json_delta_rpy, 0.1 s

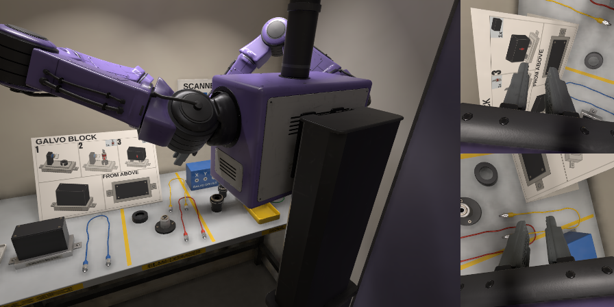R 455 114 208, 45 30 -84, 89 -27 37, 25. L 513 221 306, 44 -11 -89, -88 17 -45, 25. Base. Camera -374 448 627, 76 -51 -41, -54 -84 5

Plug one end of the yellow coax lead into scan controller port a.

{"right": {"position": {"x": -0.7, "y": -1.1, "z": -5.3}, "rotation": {"roll": -2.3, "pitch": 0.8, "yaw": 3.3}, "grip": 0.38}, "left": {"position": {"x": -1.0, "y": 0.3, "z": -3.6}, "rotation": {"roll": 0.9, "pitch": 0.2, "yaw": -2.2}, "grip": 0.38}}
